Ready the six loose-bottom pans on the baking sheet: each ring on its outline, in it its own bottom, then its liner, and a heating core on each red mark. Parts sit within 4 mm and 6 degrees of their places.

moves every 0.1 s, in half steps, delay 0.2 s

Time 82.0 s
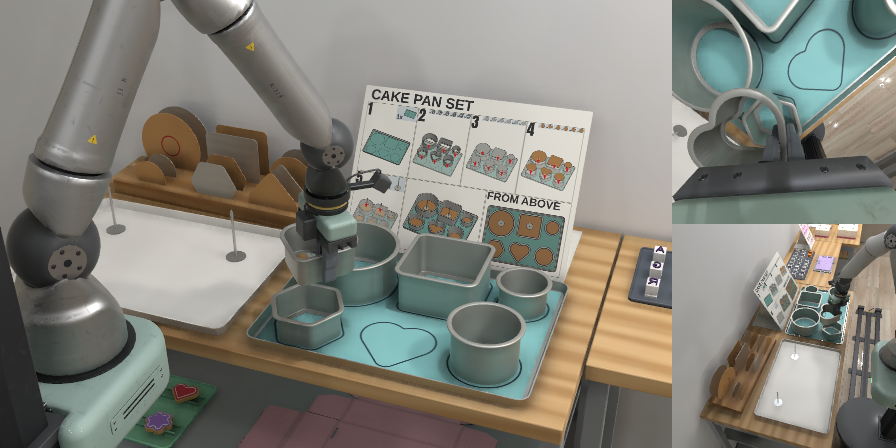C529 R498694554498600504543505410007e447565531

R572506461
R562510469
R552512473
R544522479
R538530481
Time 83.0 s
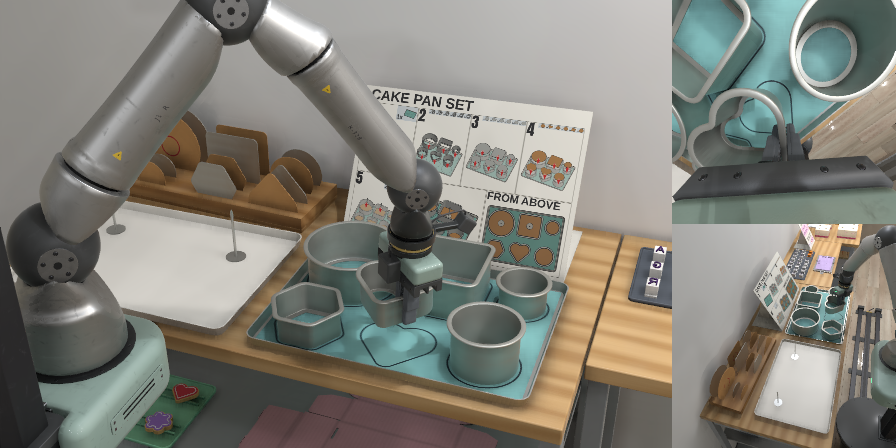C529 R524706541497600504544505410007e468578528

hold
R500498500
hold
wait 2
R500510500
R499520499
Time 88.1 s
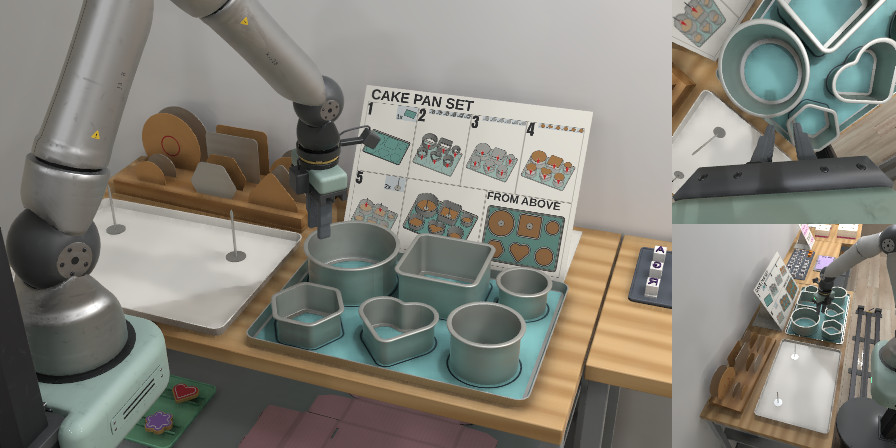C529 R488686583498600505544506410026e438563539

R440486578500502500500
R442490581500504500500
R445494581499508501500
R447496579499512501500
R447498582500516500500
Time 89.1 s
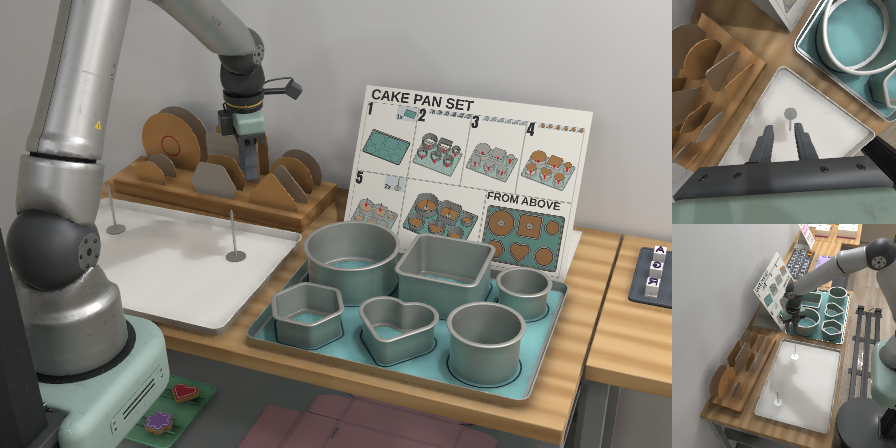C529 R457681628499600503523503403029e424570560

R466504577499534499500
R465506575499534499500
R464506577497534500500
R464506577497534500500
R466504568499532499503
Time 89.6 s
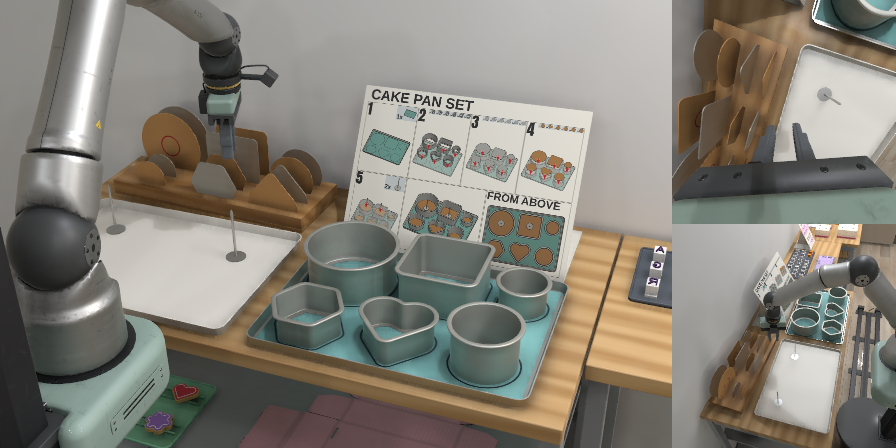C529 R446682650499600500490500400024e417581575

R471500555500528500500
R478500545500522500495
R483502537500516500500
R487502527500512500500
R490500518500508500500
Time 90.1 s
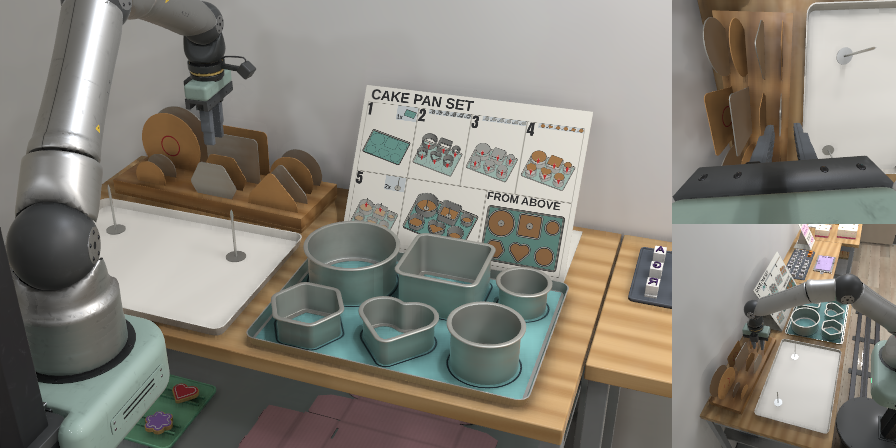C529 R438683666500600498464498407022e413592585

R494500509500504500500
hold
R500500500
hold
hold
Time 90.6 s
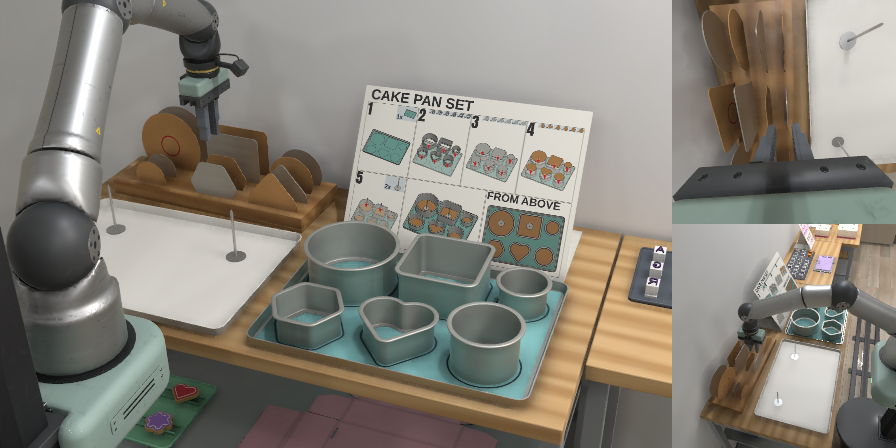C529 R436683669499600498459498409022e412594587

R501502499501500504500
R504506496503500508500
R508512491506502514500
R510516490510502521500
R514520489513500527500
R517524489514500528500
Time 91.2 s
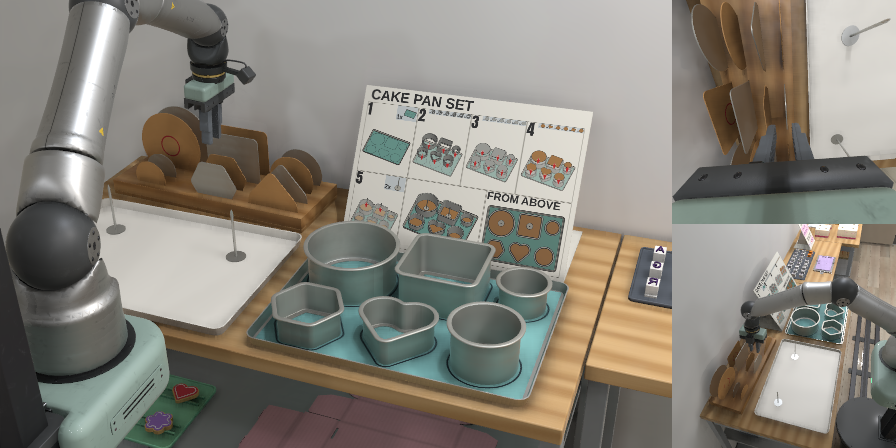C529 R438686667486599504459498409022e418593585

R517524489513502530500
R516522490513502530500
R514522491513502527500
R511520491511502523500
R504522496509500517500
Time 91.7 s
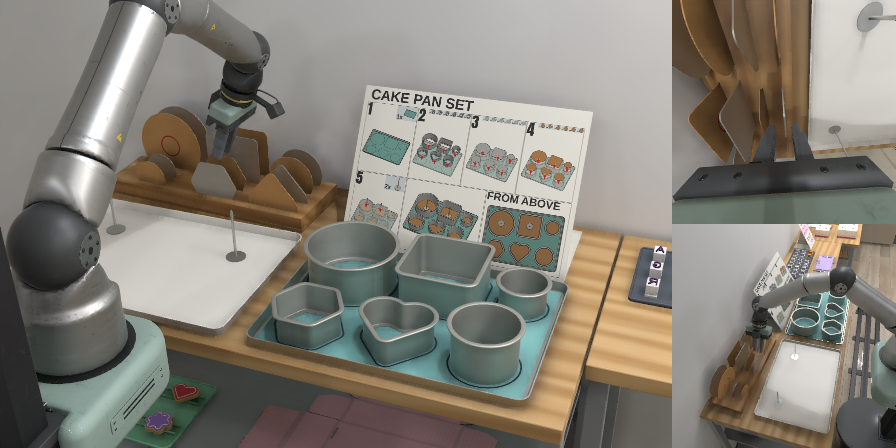C529 R442693665461591516458498409022e434593581

R500526500506500511500
R493528504
R489526506500500503500
R489522506
R493516504
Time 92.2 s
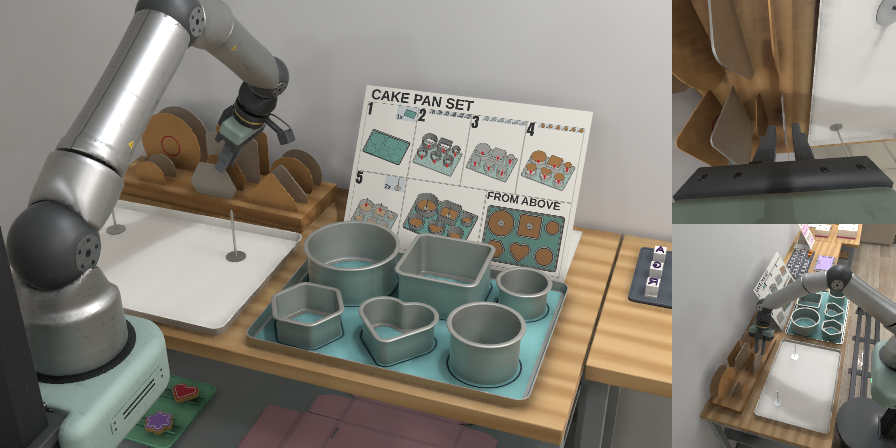C529 R441700665454587519458498409022e440598582

hold
hold
R499500501
hold
hold
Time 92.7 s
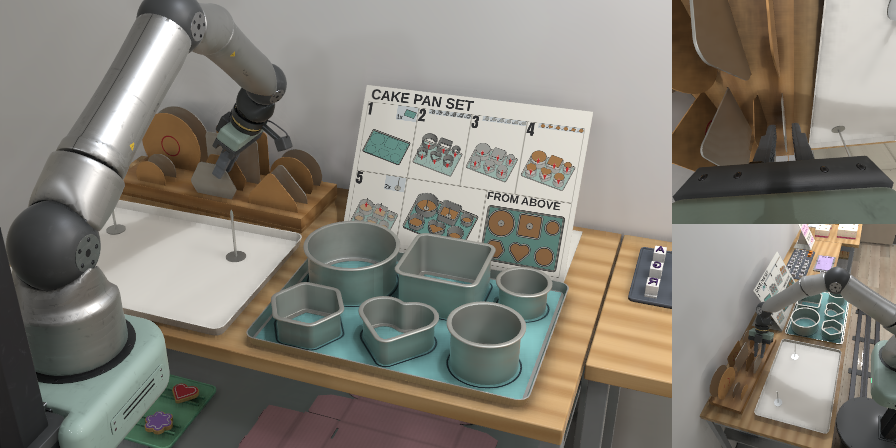C529 R440701666454587519458498409022e440599583

hold
R499500499500500500490
R499498499
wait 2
R500500500500500500488
hold
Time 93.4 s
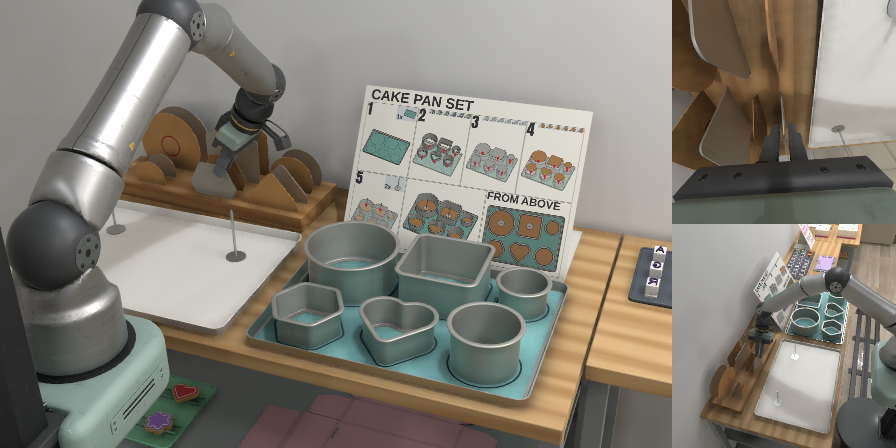C529 R440701665454587519458498409012e439599583

hold
hold
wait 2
R500490500
R501478499
R501472499
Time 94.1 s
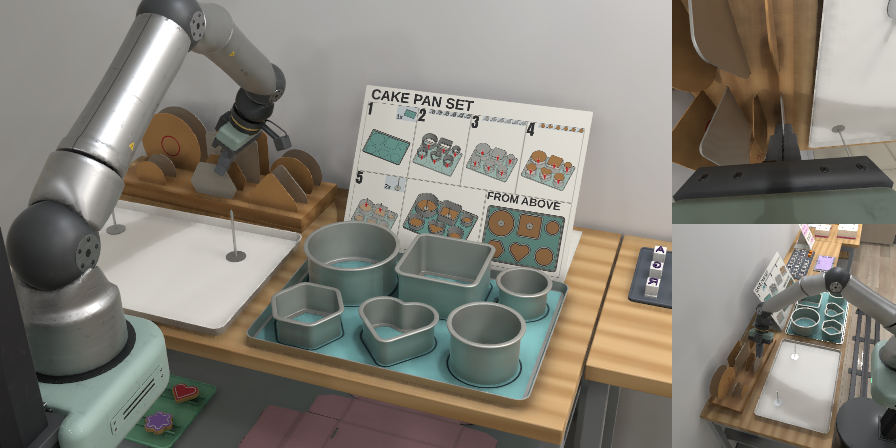C529 R440699666454587519458498409001e439598583

R499468499
R497462500
R497456500
R497440500
R499428496499498499500
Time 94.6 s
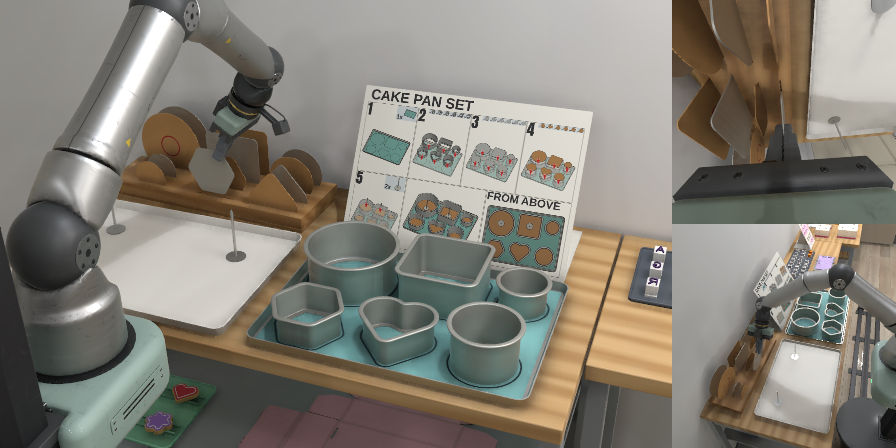C529 R439689665454587519458498409001e437593580

R504426479496488493500
R508436460490480490500
R510456450487474487500
R511478446486472486500
R512490445486472486500
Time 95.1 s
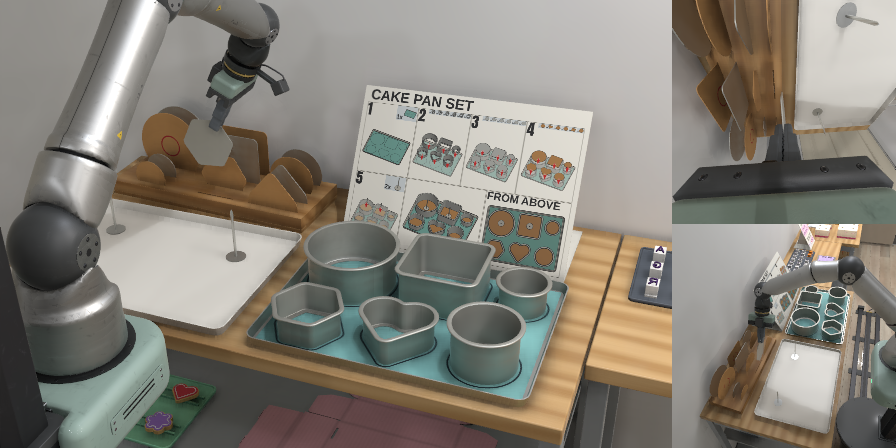C529 R441673658459591508470495405001e433585574

R512492442487470485500
R511490443487470485500
R512492445486472486500
R514494446486472486500
R515494445484470485500
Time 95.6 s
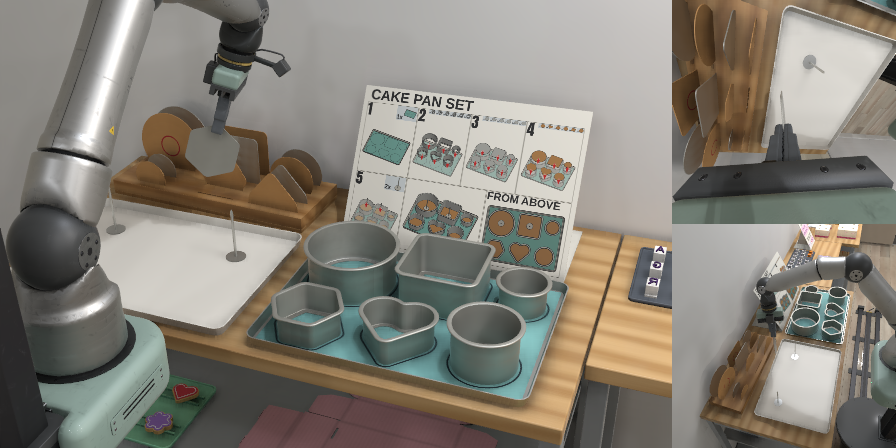C529 R444670642473595487496485401001e429580571

R515492445486470483500
R515494445487472485500
R514494443486472486500
R514496443486472486500
R517498443487472485500
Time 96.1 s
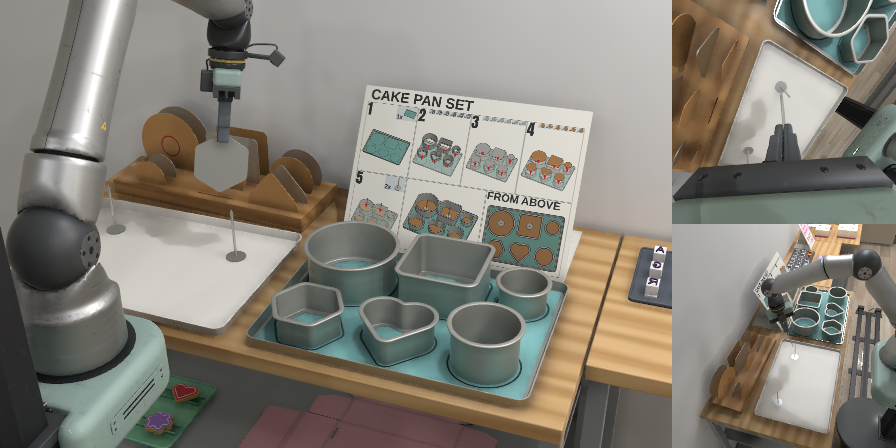C529 R449668625495595468522470407001e424574566

R520498441487470485500
R521500442484472485500
R521502442484472485500
R524504442487472485500
R528504440487472485500
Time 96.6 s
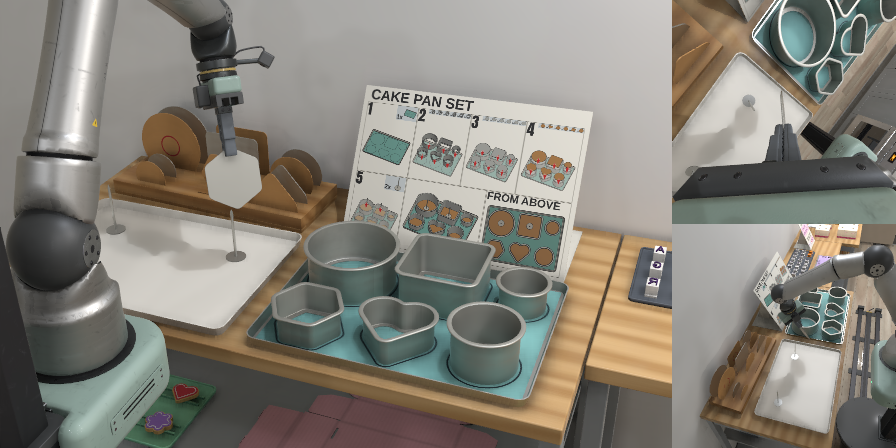C529 R454668611517589459539455420001e419569560

R528506440487472485500
R528508440486472486500
R529512436486472486500
R534516435487472485500
R535520436487472485500
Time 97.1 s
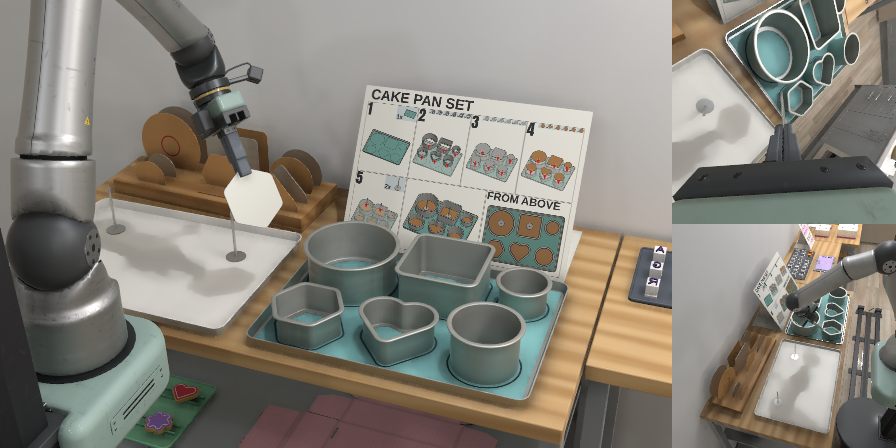C529 R463671592543579456552439441001e415564553

R535526439487472485500
R536526438487472485500
R536524435487472485500
R534522440486474486500
R529522448487476487500
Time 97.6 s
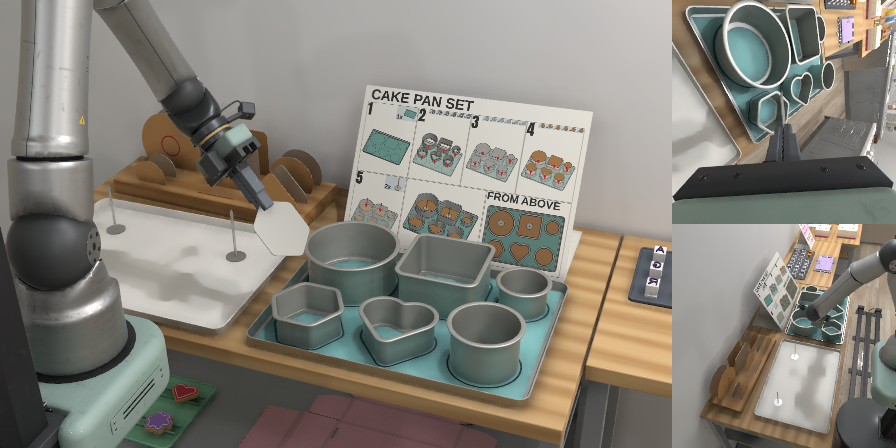C529 R472677576563567462555426462001e413563550

R527526456491480489500e507510516
R521534465494486492500
R511542480496492496500
R504544493497496497500
R501534496
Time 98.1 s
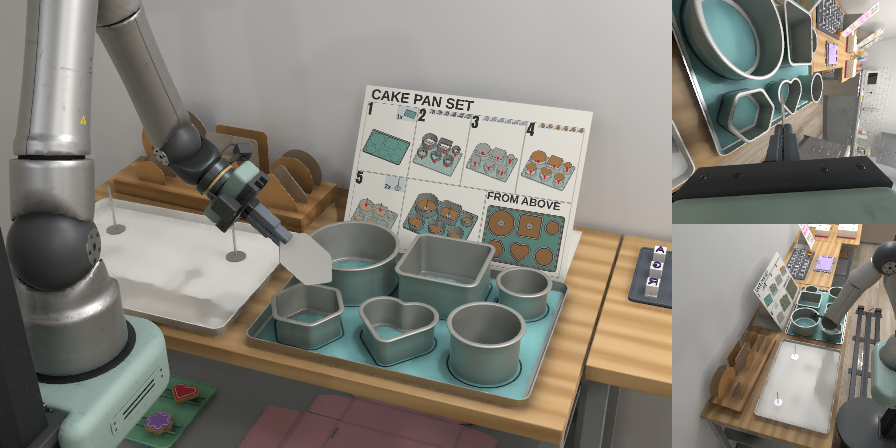C529 R479687565575558468553419477001e415566557

R500522497
hold
R500502500
hold
hold
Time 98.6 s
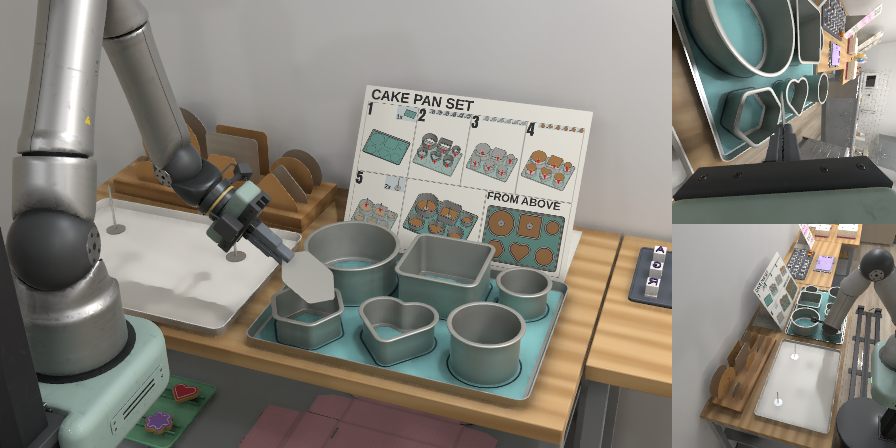C529 R479691564575558468553418478001e415570562

R503510500
R507518499
R507524501
R504528501500502500500
R501534501
R503536500
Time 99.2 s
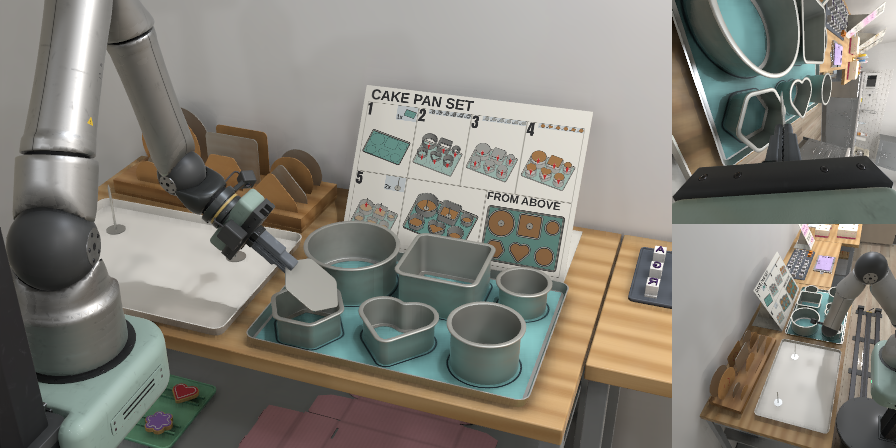C529 R480697564575557468553418478001e416575568

R501536499
R500534500
R497524500
R497514500
R500510500
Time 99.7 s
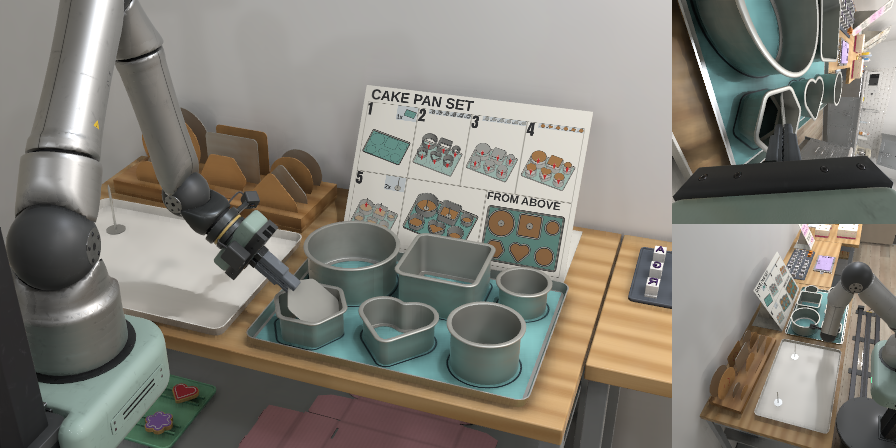C529 R480706564575557467553418477001e417582576

R501508501
R500508500
R500508500
hold
hold
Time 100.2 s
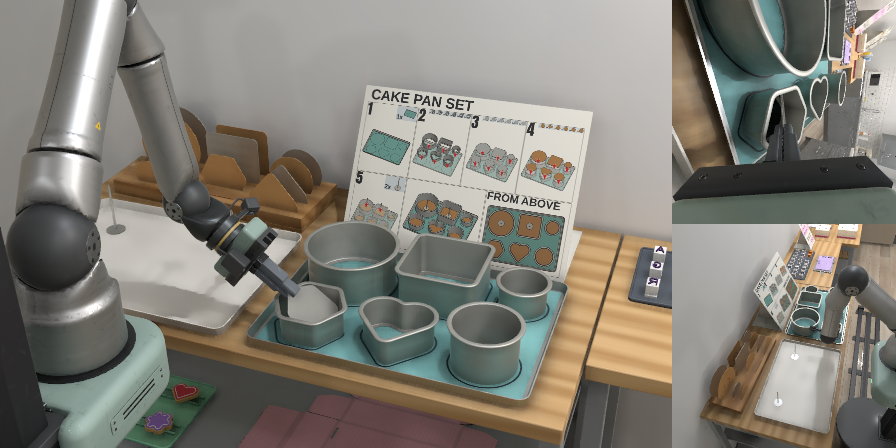C529 R480708564575557467553418477001e417585579

hold
R501500499
R503498500
R504500499
R504500499
R504502499
hold
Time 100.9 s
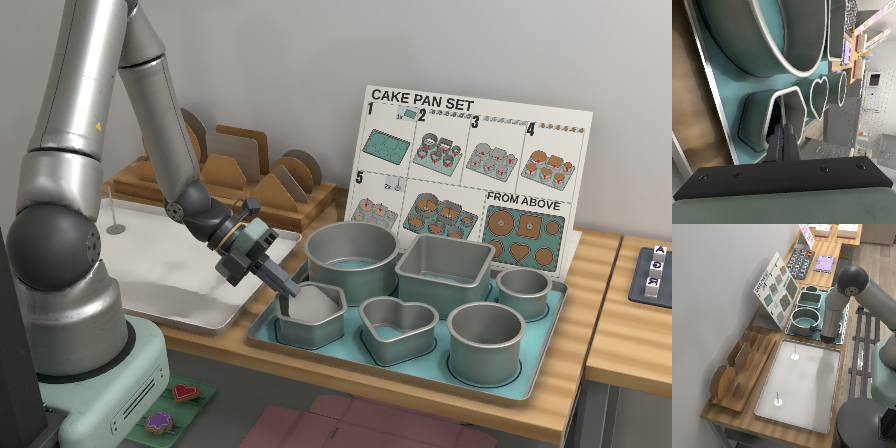C529 R481708564575557468553418477001e418585579

R500502500
hold
R500502500
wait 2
R500502500500500500514
R500502500500500500508
hold
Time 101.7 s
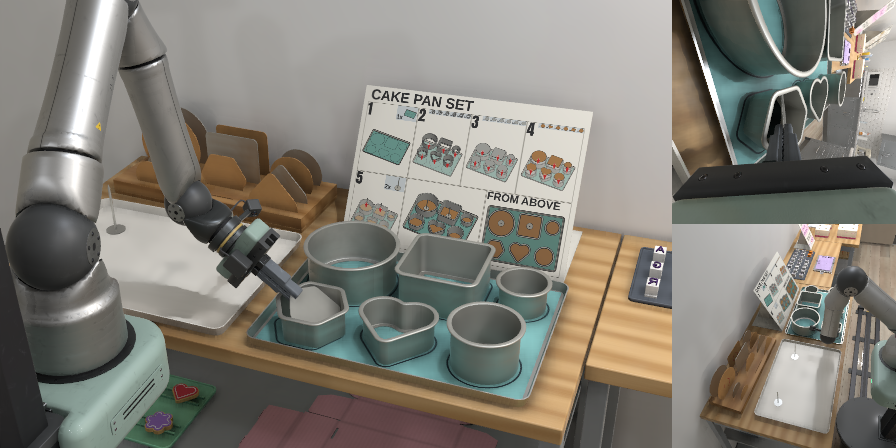C529 R481708564576557467552418478013e417585579

hold
R500500500503500503500
R500500500504500507500
R500500500504500513503
R500502500507500518500
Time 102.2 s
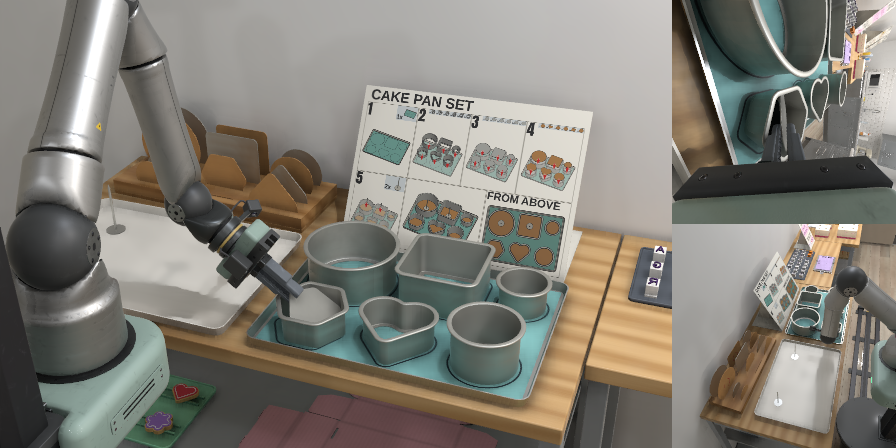C529 R481709564575559468554419476008e418584578

R497502500510500521500
R497502500510500521500
R497500500509500520503
R497498500507500516500
R494494503504500510500
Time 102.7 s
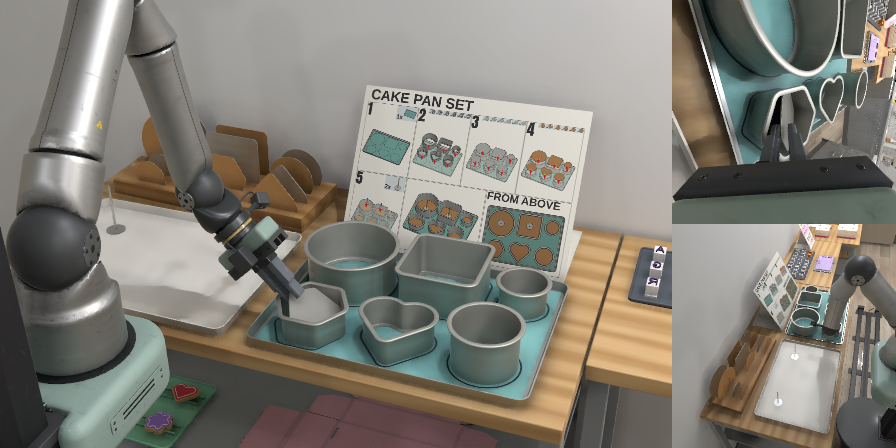C529 R481709564561574474568433470014e424577569

R489488506
R486482506500500503500
R486478506
R489472506503500506504
R489464506506500511500
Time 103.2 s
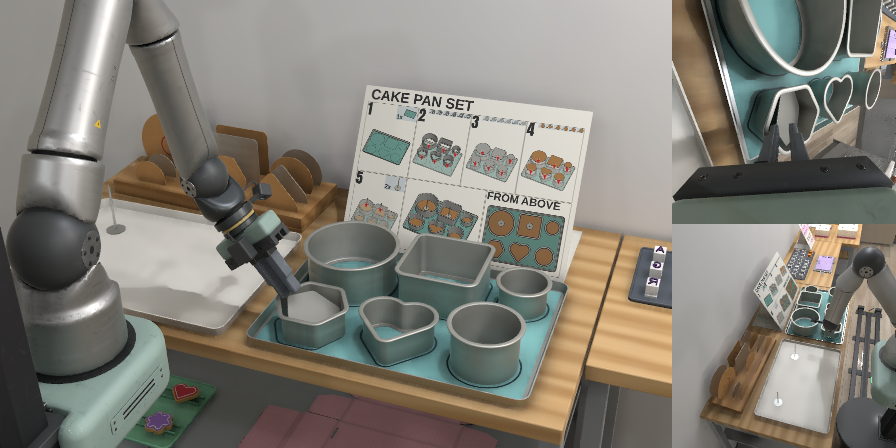C529 R478705566557578475572438469014e424572562

R489458506507500516503
R489460506507500516500
R492468506506500514500
R494478503504500510500
R497488500503500506500
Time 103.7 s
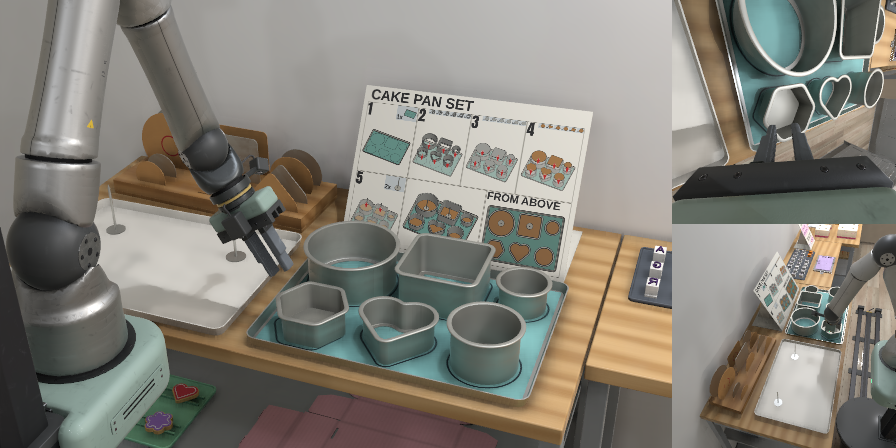C529 R474695567547586480579449466021e424562546

hold
R500500500500500500504
hold
R500500500500500500497
hold
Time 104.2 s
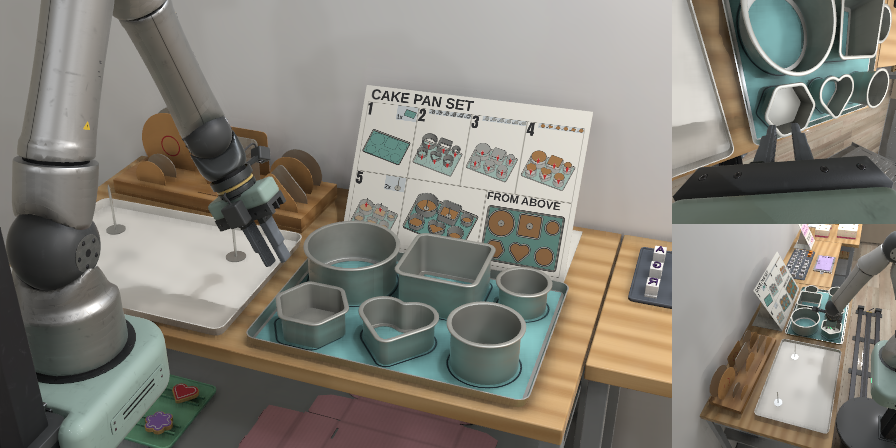C529 R474693567545587482580452465025e424561543

hold
R501504501501504501500
R503508503503508506500
R506516506507514510500
R506522506510520513500
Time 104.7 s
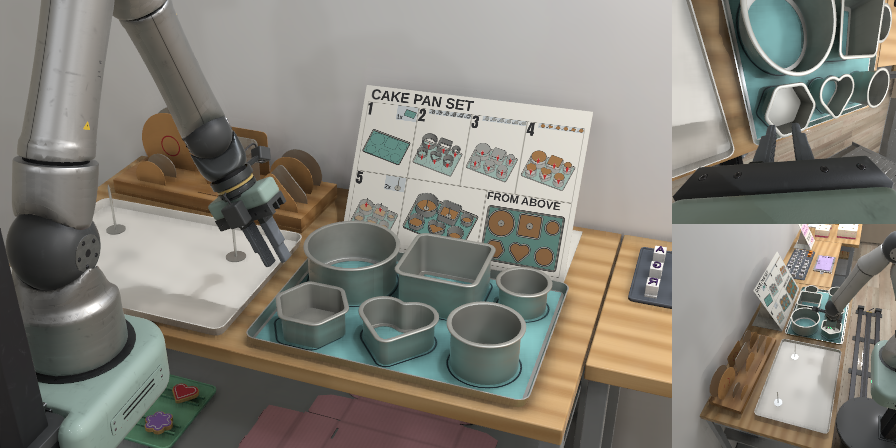C529 R474694567543588481580453463022e425562543

R509524508513524515505
R510524510514526517503
R510526510514528517500
R509528511514528517500
R510526510514526517500
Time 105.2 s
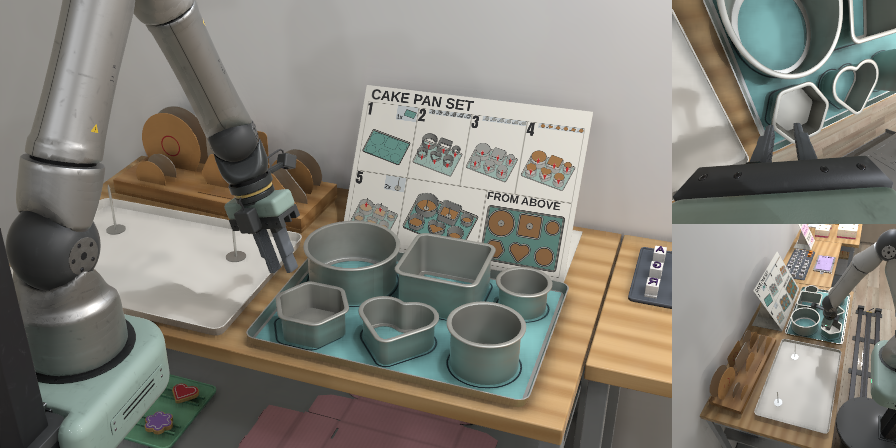C529 R477701570525595484574470440025e435565545

R510522510513524515500
R509520508511520514500
R504522507509516511504
R503526503507512507500
R503530500504506504497
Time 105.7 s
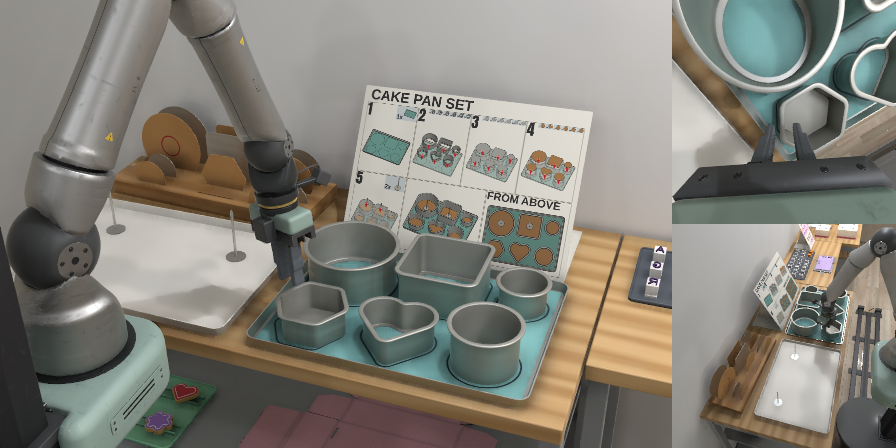C529 R479707572510599491563487424025e447569543

R503534497
R503536497
R501530499500502500500
R501520499
hold
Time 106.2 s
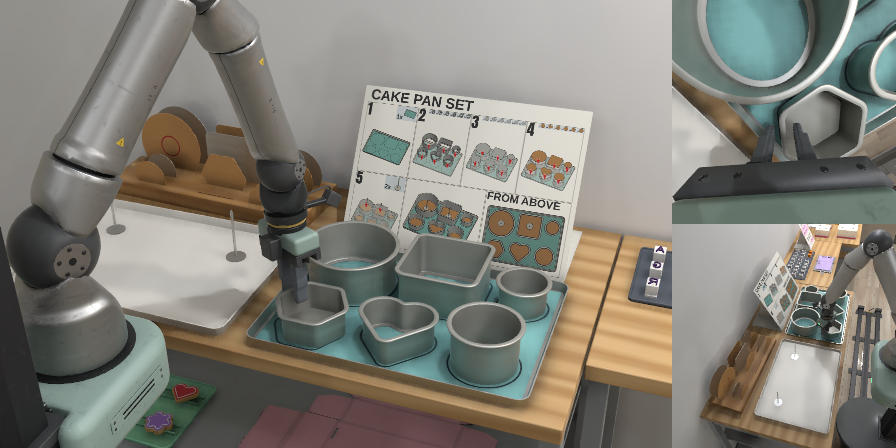C529 R480716572506600493560490421026e453575548

R500502500
hold
hold
hold
R500500500500500500474
hold
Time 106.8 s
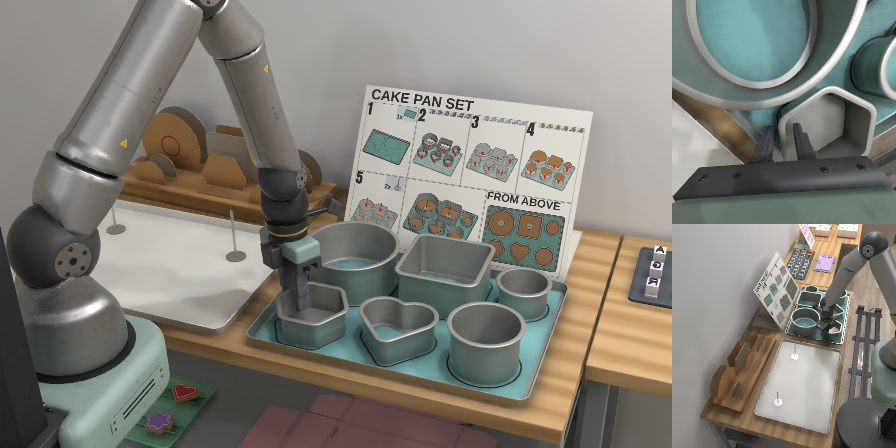C529 R480717572506600493559490420026e453575548

hold
hold
hold
R497496500
R496494501
R493496501
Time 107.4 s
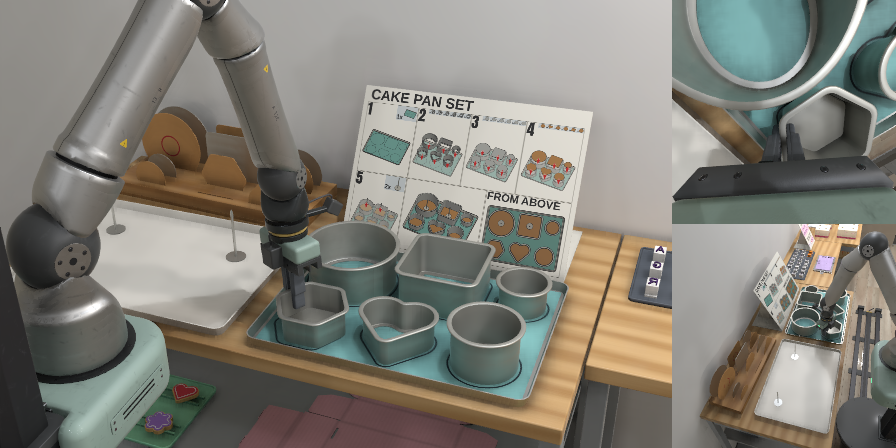C529 R480717572506600493559490420007e453575548

R493498501
R493498501
hold
R497502500
R499502499
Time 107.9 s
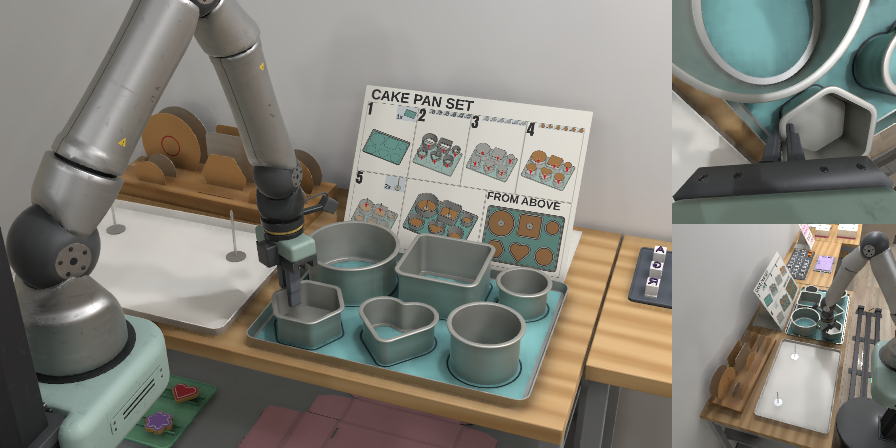C529 R478717572506600493559490420007e452575548

hold
hold
hold
R500500500500500500517
hold
hold
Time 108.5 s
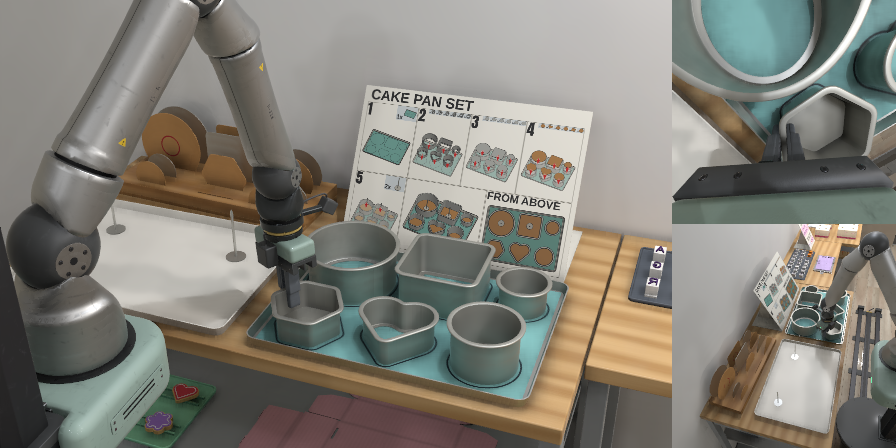C529 R478717572506600493559491420024e452575549

hold
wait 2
R501488499
R501472499
R499452501
R497434503
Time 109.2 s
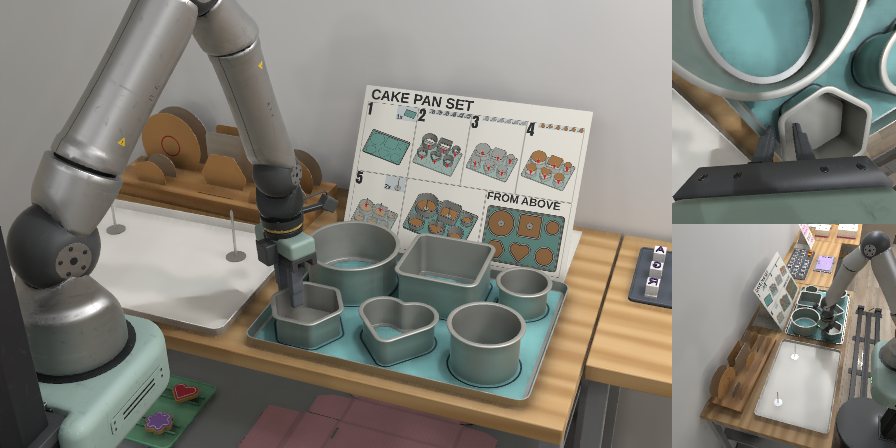C529 R478713572506600493559490420024e451573547

R497420506
R496414516500502500500
R490424538500510500500
R482442564501518501500
R478464579501522501500
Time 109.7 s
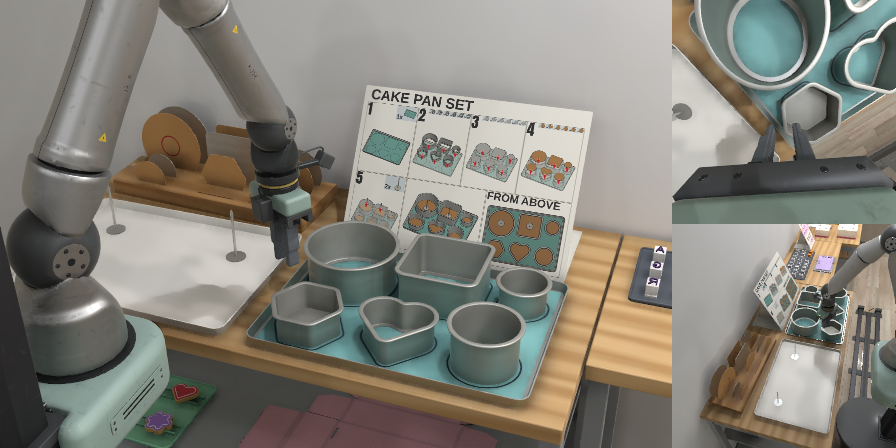C529 R477693576507600493557491418024e439563536

R475480585501524501500
R474486589501526501500
R476486592503526500503e503518540
R474486589503526500500
R471486584503526500495
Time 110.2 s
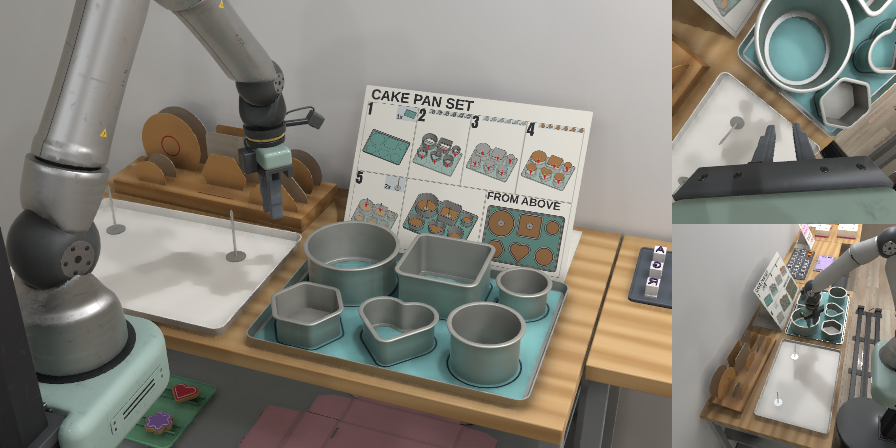C529 R469686603504600493533492406027e437565544

R468486584503526500500
R468486586501526501500
R469488588501526501500
R471490589503526500500
R468488589503526500500
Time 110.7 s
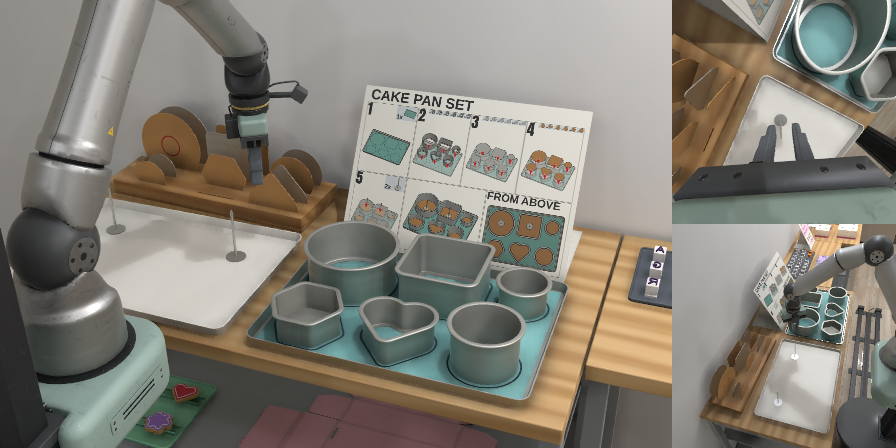C529 R460682627502600494508494401022e434571557

R467488591503524500503
R467488591503524500500
R469488591503526500500
R468488589503526500496
R468488589503526500495
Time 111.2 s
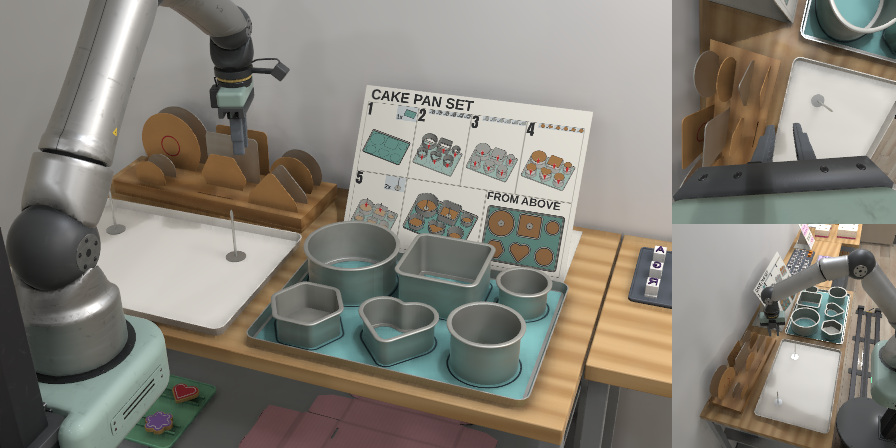C529 R452678649500600495486496401025e430581571

R468488592503526500500
R469492593503524500500
R472502591503522500500
R478516585503520500500
R492534562503514500500
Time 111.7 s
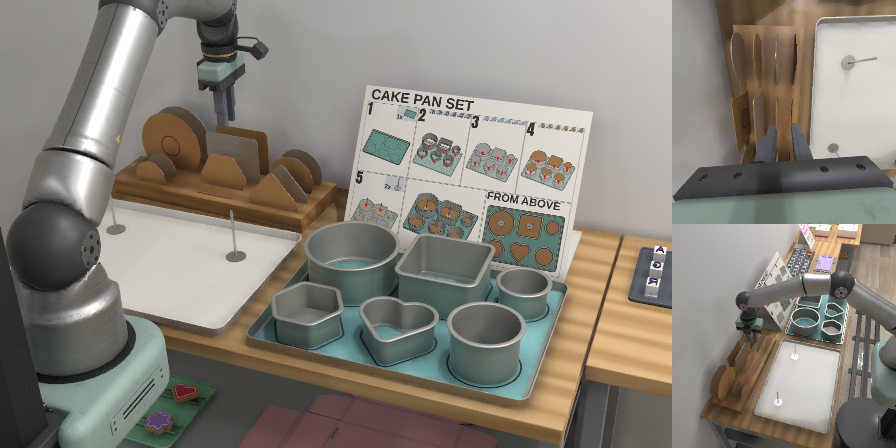C529 R444676675499600497463497407020e425599588

R504548538
R509544520
R507538510500500500500
R506532506
R503532503
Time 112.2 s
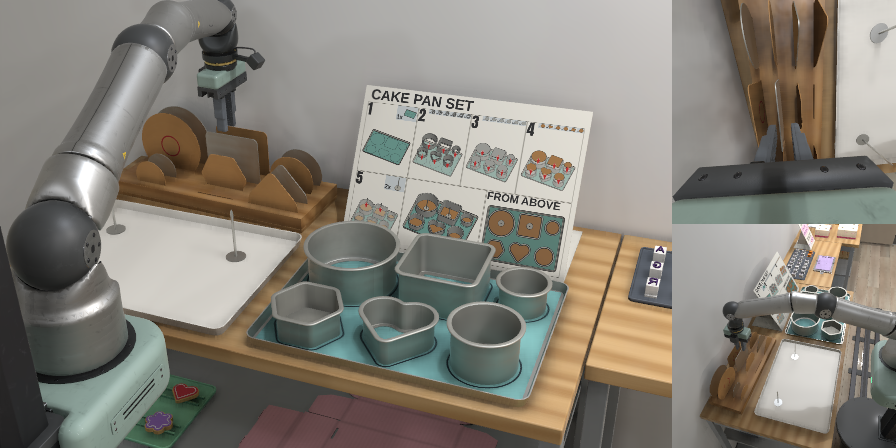C529 R443688685499600497457497410020e425617596

R501528501
R501518501
R501508501
hold
hold
